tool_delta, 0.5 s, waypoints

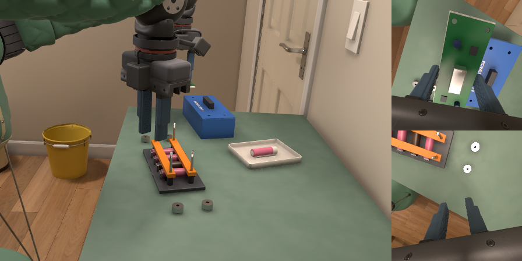R -53 261 638, 0 100 0, 74 0 -67, 28. L -32 283 1075, 0 100 1, 96 0 29, 57. Camera 416, 3 38 93, 100 -7 0

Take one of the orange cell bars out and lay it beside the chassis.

R577440513500500437499 L500500499500500500497
